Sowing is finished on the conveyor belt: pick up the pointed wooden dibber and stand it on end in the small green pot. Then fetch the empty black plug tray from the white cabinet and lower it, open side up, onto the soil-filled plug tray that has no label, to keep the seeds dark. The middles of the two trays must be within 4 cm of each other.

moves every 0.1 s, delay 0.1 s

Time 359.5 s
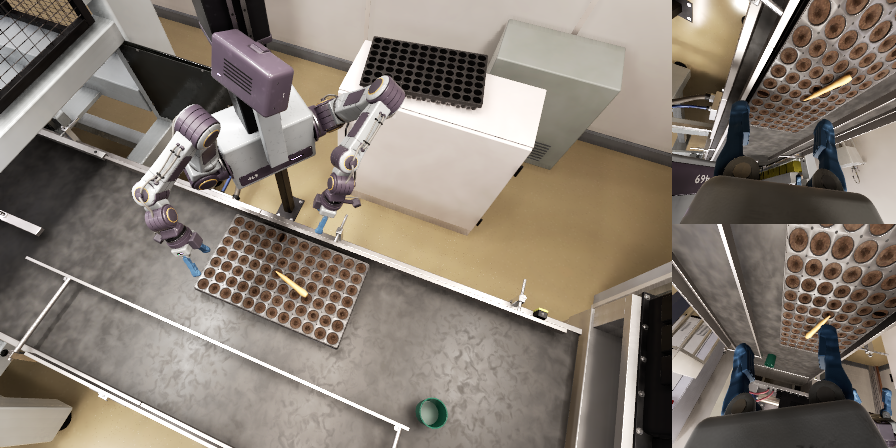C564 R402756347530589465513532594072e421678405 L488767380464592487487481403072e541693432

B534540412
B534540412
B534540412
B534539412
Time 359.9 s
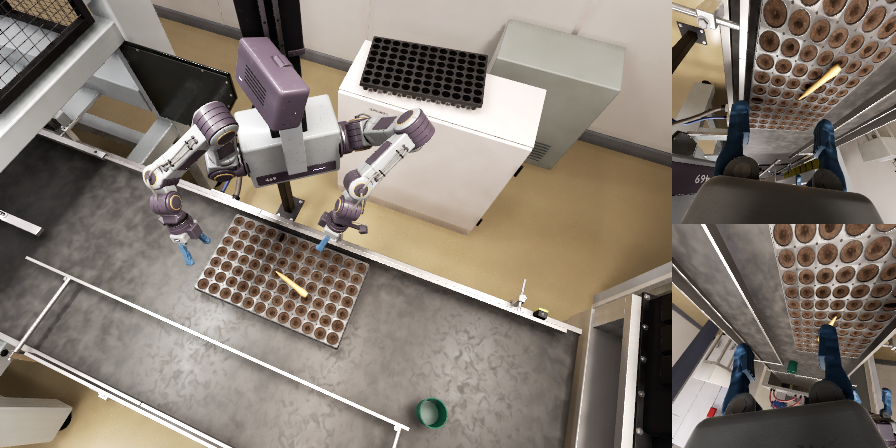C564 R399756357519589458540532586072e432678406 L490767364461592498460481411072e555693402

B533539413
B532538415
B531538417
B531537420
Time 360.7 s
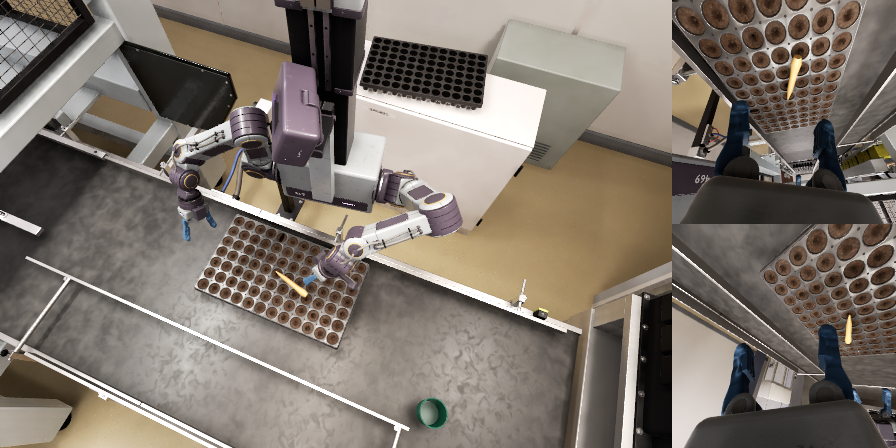C564 R399756372499589454573532560072e451678402 L484767338464592515425481437072e559693341

B524529436
B522527441
B520525446
B518523450
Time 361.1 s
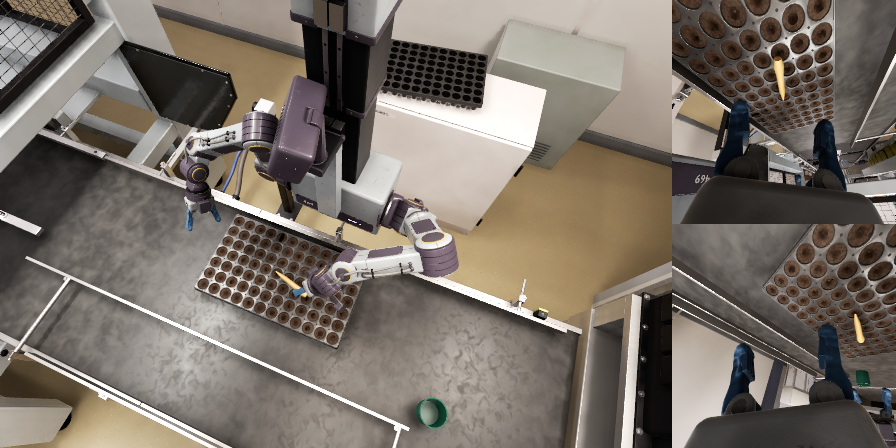C564 R400756377490589455583532546072e457678398 L478767329467592521415481452072e552693319

B516521455
B514519461
B512516467
B510513473
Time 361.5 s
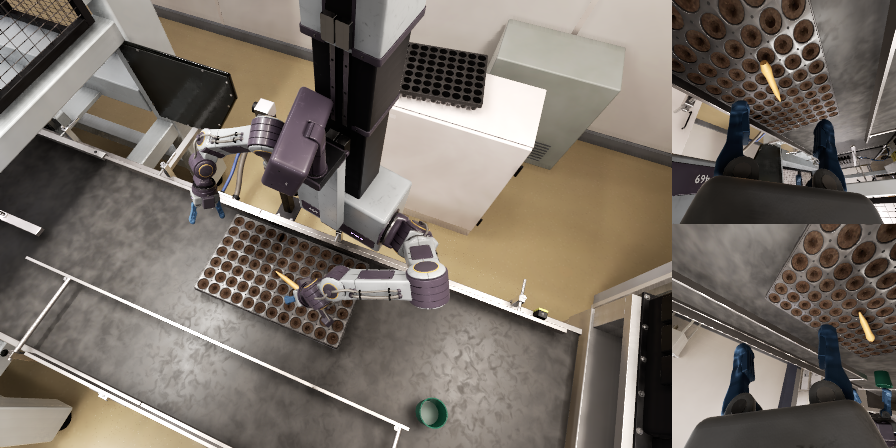C564 R403756382484589457588532534072e461678395 L473767323471592525409481464072e546693305

B508510479
B505507485
B503504491
hold
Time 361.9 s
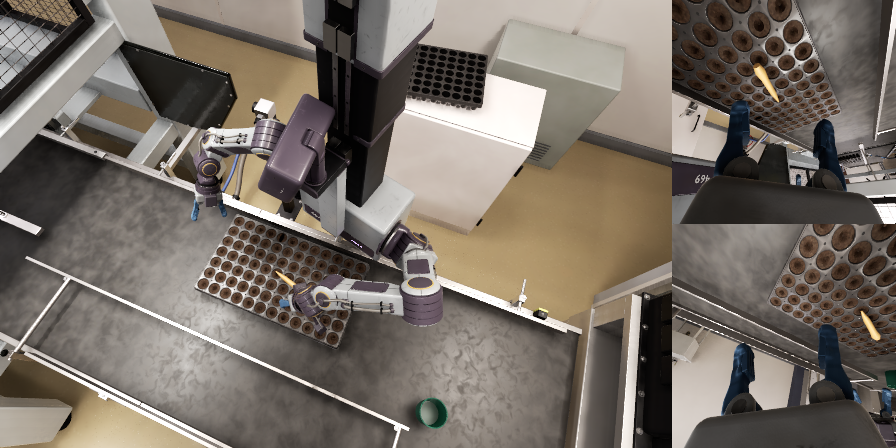C564 R403756383482589458590532530072e462678393 L471767321472592527407481469072e543693300

hold
hold
L501507505502496499496
L501515509504491498490
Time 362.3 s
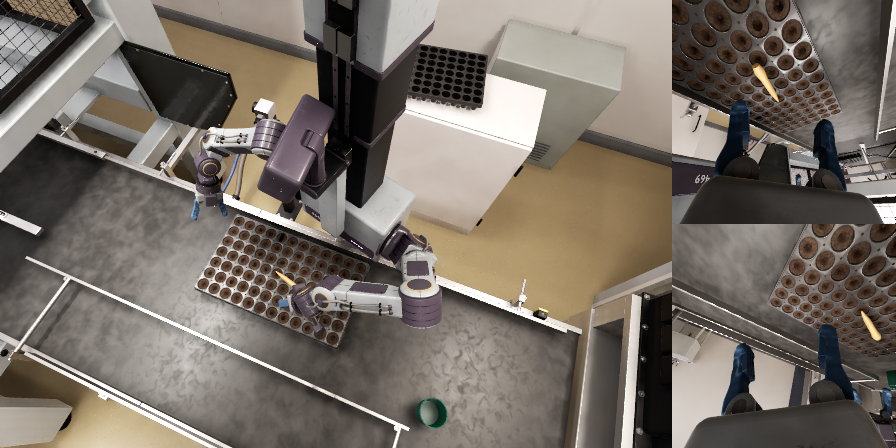C564 R403756383482589458590532530072e462678393 L471768321472592527407481468072e543694299

L502523515505486498500
L503527518506482497487
L503530520507481497500
L503531520508480497494
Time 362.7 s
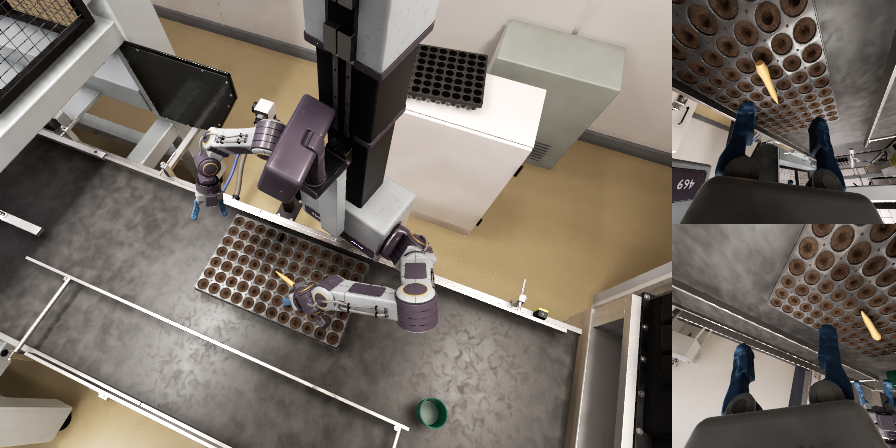C564 R403756383482589458590532530072e462678393 L471775326470591528413486453057e540697297

L503531520508480497500
L504531520508480497494
L504529519507482497500
L503526517506484497500
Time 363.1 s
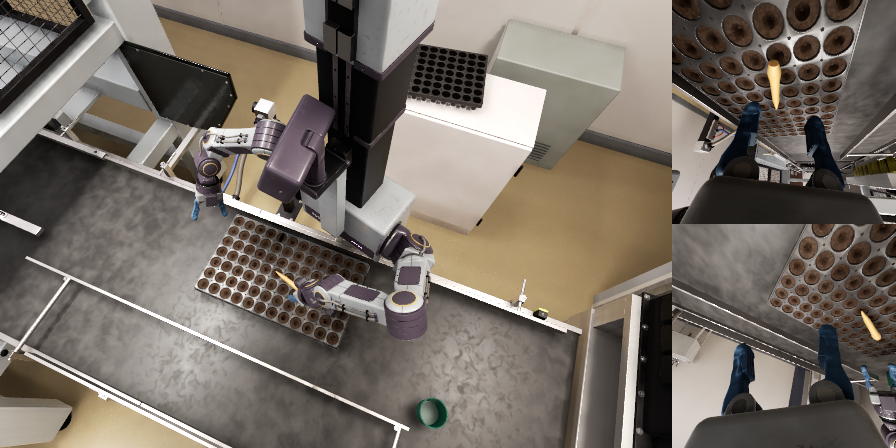C564 R403756383482589458590532530072e462678393 L472786333467590529426494433046e534702294

L502520513505487498500
L501513509503491499500
L501507504
L500503502501498500503
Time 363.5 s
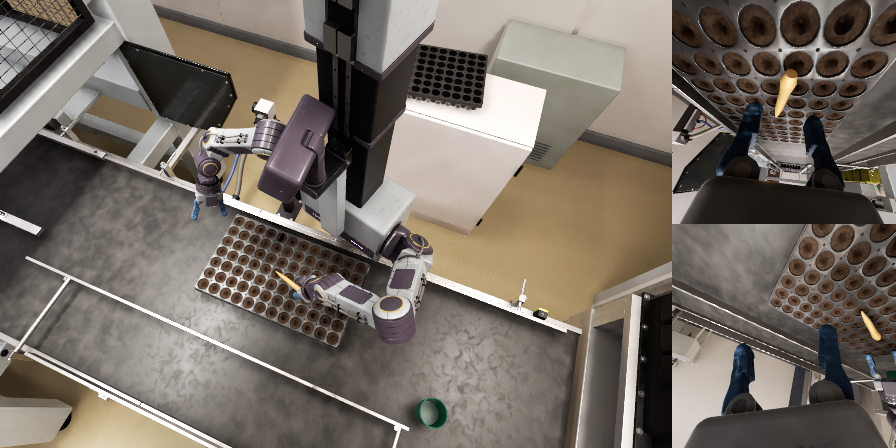C564 R403756383482589458590532530072e462678393 L473792337465589528436500423046e530705293

L500501500501500500503
L500500500500500500503
L500500500500500500503
L500500500500500500495
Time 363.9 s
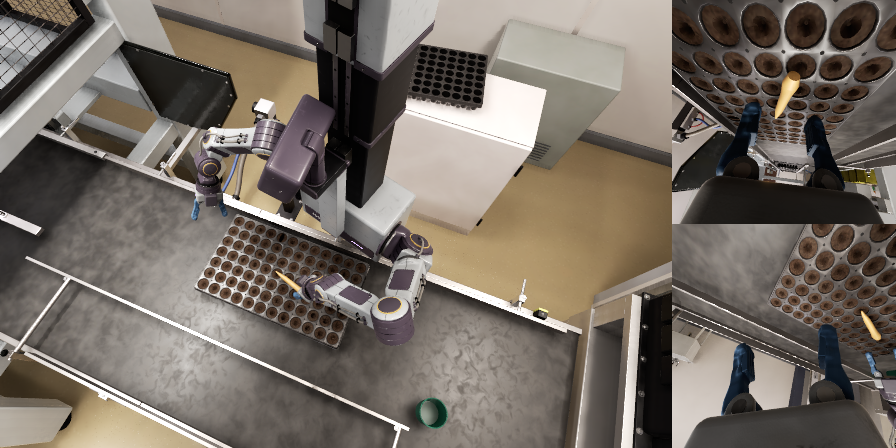C564 R403756383482589458590532530072e462678393 L473793337465589529437500422050e530706293

hold
hold
hold
hold
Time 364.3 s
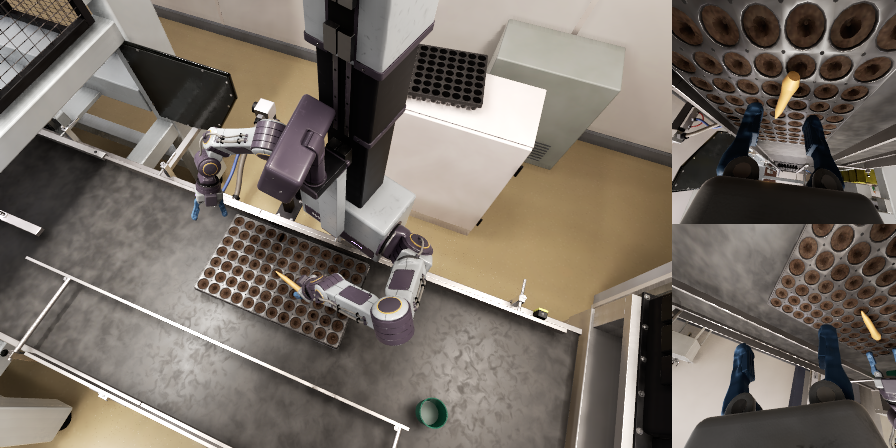C564 R403756383482589458590532530072e462678393 L473793337465589529437500422044e530706293

L499508501
L497516501
L495525502500501500500
L494528503
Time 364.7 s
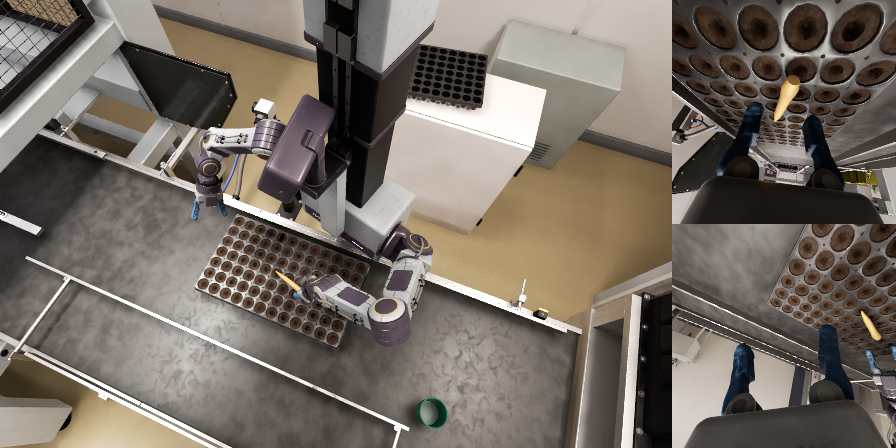C564 R403756383482589458590532530072e462678393 L472797338465589529437500422044e527709293

L494527504
L494523504
L494519504
L496514503
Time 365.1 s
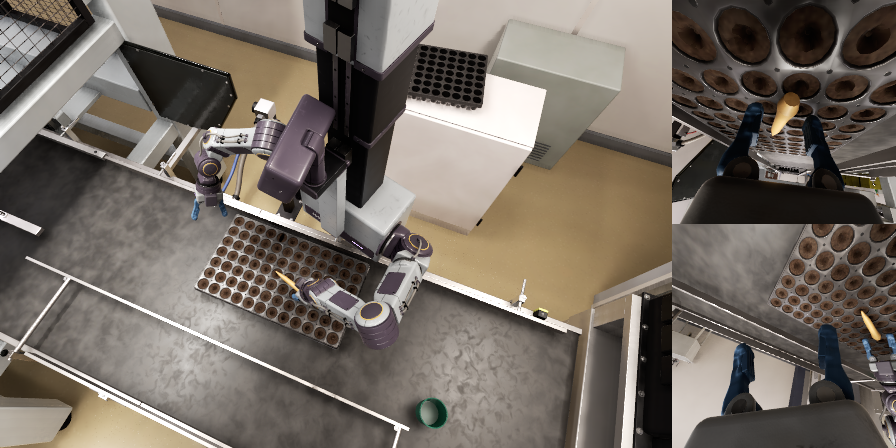C564 R403756383482589458590532530072e462678393 L470805339465589529436500423044e521715292

L497509502
hold
hold
L500500500500500500460
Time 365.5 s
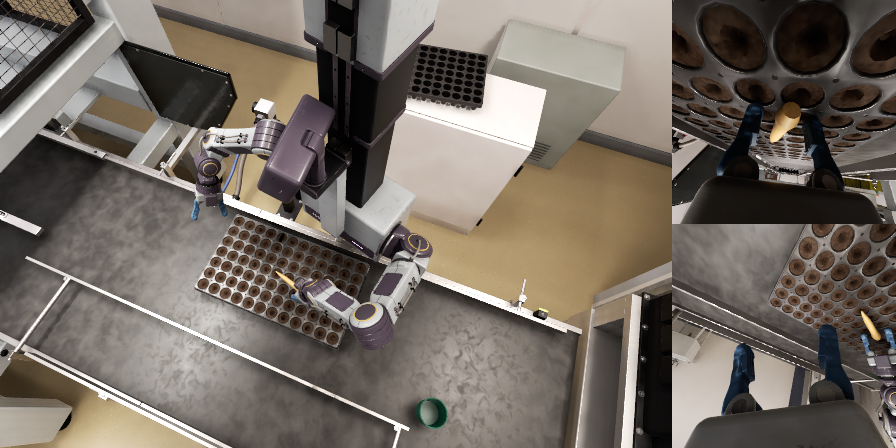C564 R403756383482589458590532530072e462678393 L469808340465589529436500423044e519717293

L500500500500500500460
L500500500500500500460
L500500500500500500460
L500500500500500500464
hold
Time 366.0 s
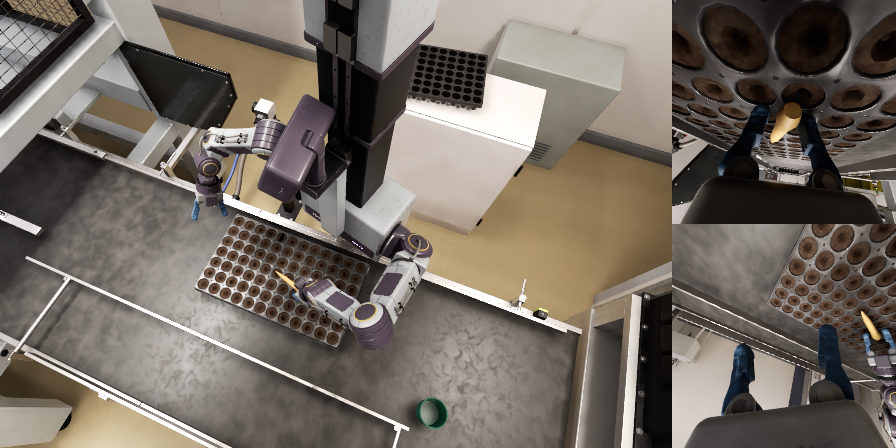C564 R403756383482589458590532530072e462678393 L469808340465589529436500423022e519717293

hold
hold
hold
hold
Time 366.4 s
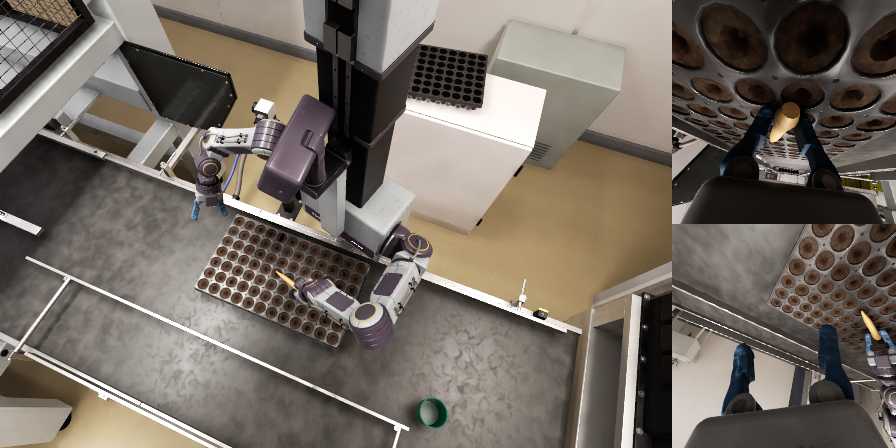C564 R403756383482589458590532530072e462678393 L469808340465589529436500423019e519717293

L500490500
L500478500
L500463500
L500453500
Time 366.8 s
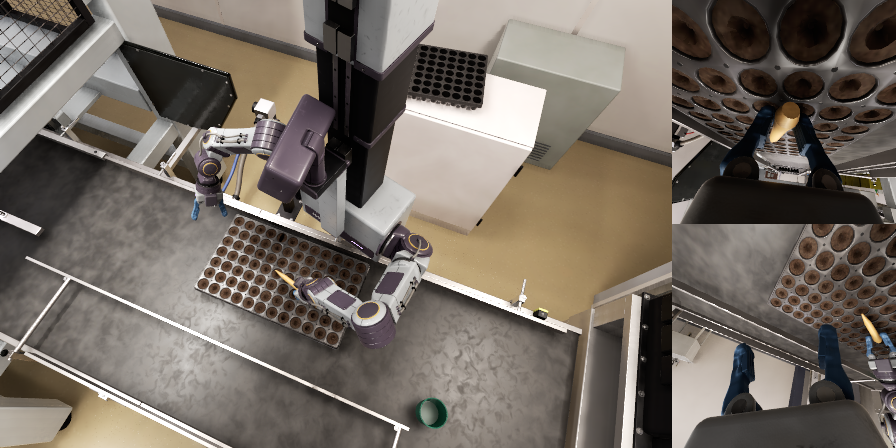C564 R403756383482589458590532530072e462678393 L469802340465589529436500423019e522712293

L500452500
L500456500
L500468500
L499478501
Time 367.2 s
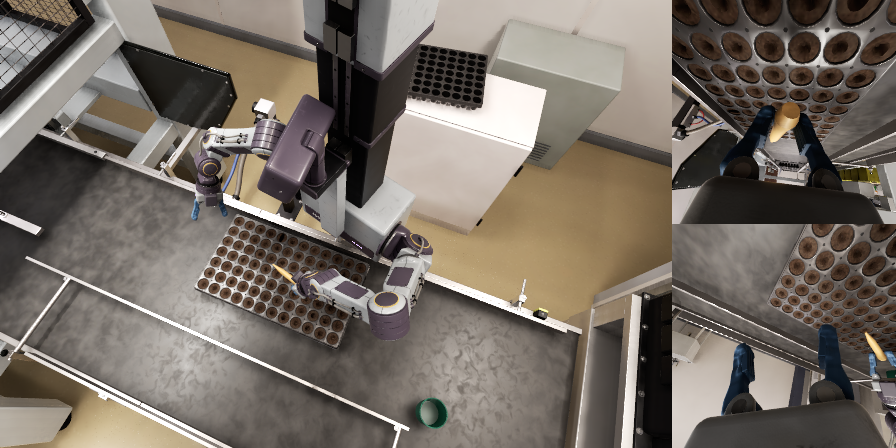C564 R403756383482589458590532530072e462678393 L469786340465589529436500423010e529702296

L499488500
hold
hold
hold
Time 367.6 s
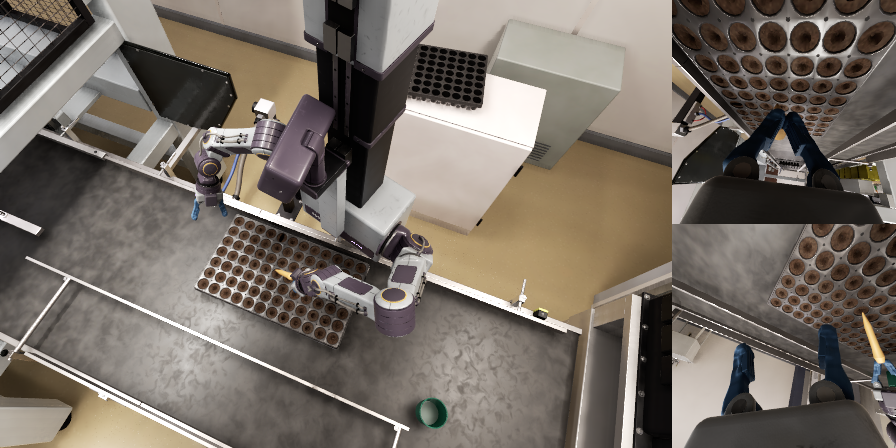C564 R403756383482589458590532530072e462678393 L469784339465589529436500423000e531701297

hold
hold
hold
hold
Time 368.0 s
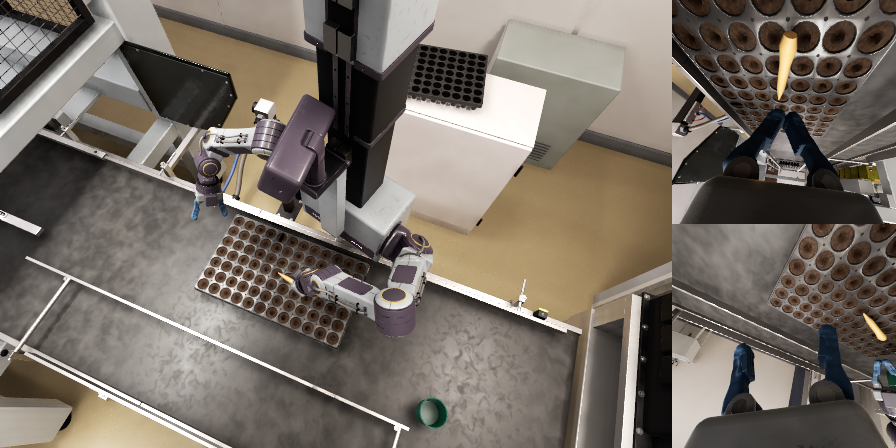C564 R403756383482589458590532530072e462678393 L469784339465589529436500423000e531701297

L504505499500499500540
L508509498500498500540
L511513497500497500540
L512513497500496500540e503509492
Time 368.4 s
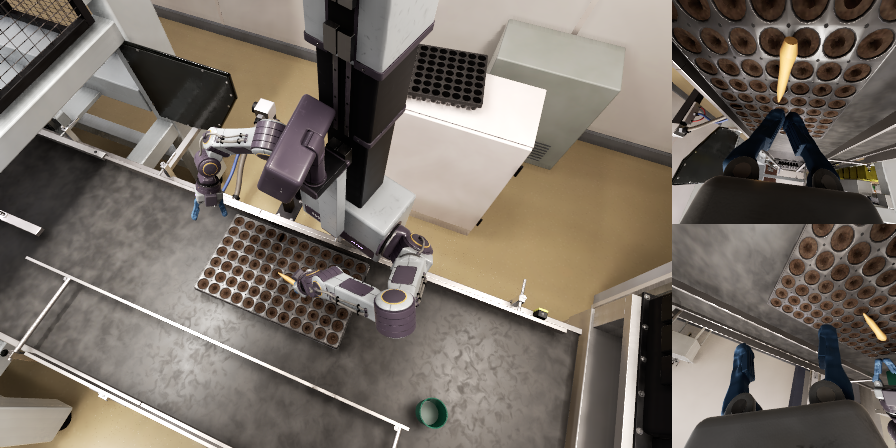C564 R403756383482589458590532530072e462678393 L472787339465589528438500421009e531702296

L512514497500496500539
L512514497500496500500
L511513497500496500500
L510511497
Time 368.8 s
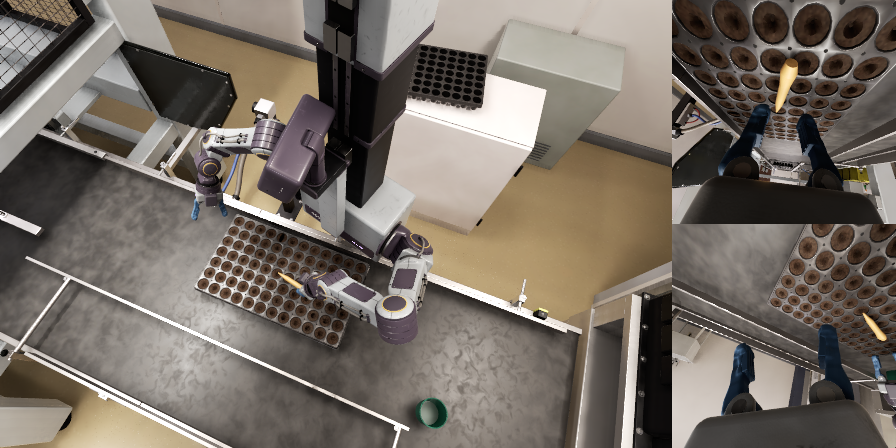C564 R403756383482589458590532530072e462678393 L475791338463589527441500419040e532705293

L506507498500498500500
hold
hold
hold
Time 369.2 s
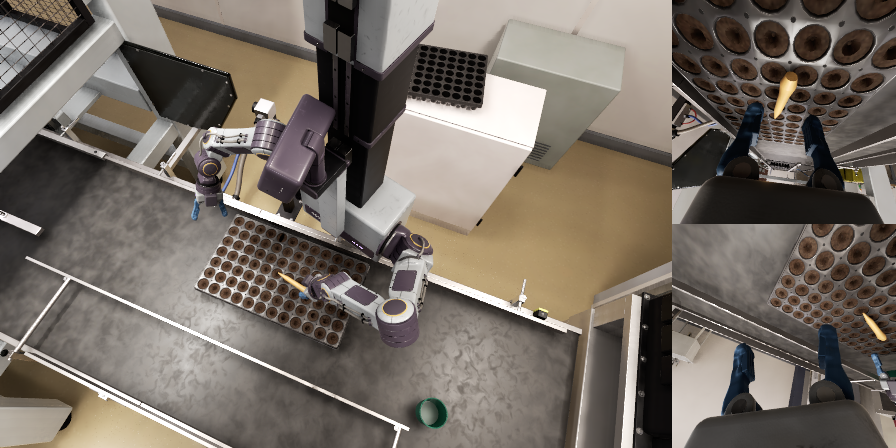C564 R403756383482589458590532530072e462678393 L477793337463589526443500418044e532706292

L499508501
L497516503
L494525505499499500500
L493528506
L493527505
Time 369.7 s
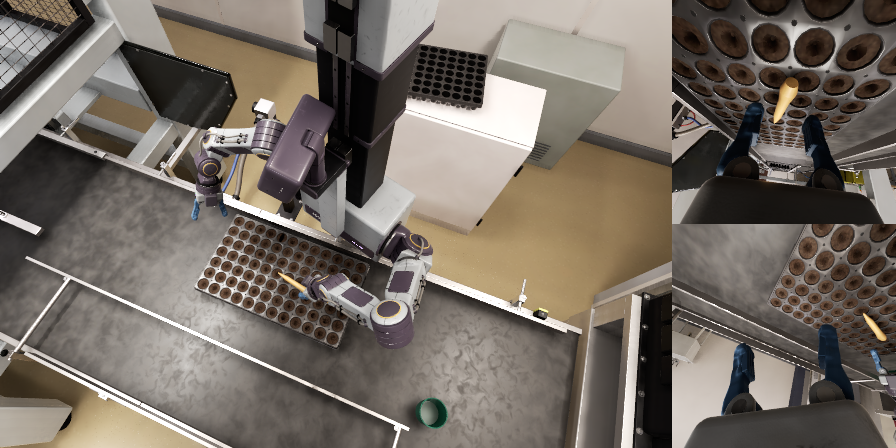C564 R403756383482589458590532530072e462678393 L475800339463589526443500418044e526710292

L494523504
L494518504
L495514503
L497509502
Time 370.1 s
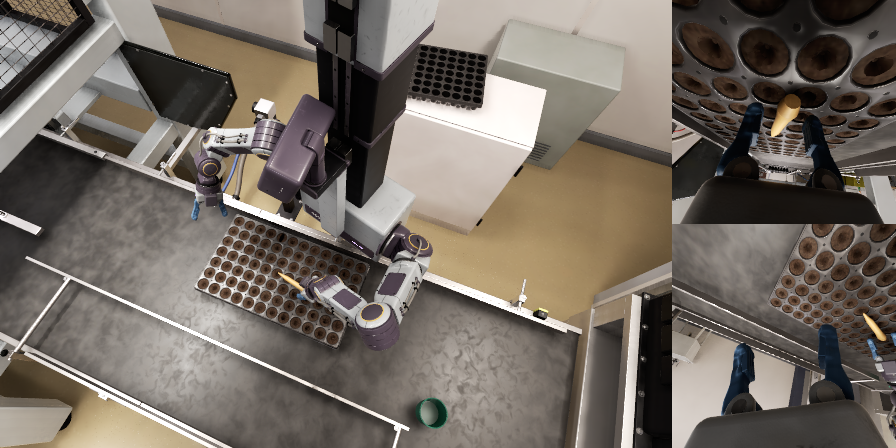C564 R403756383482589458590532530072e462678393 L473806340463589525444500417044e521716292

hold
hold
L500500500500500500460
L500500500500500500460
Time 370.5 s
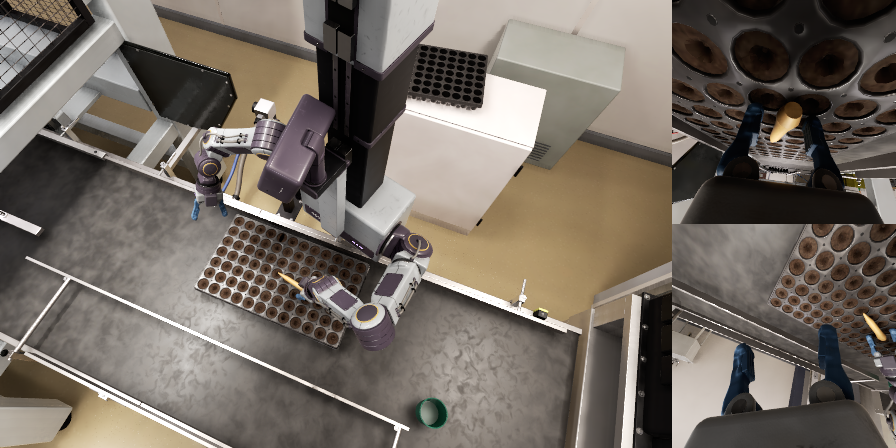C564 R403756383482589458590532530072e462678393 L473808340463589525444500417044e520717292

L500500500500500500460
hold
L500500500500500500462
hold
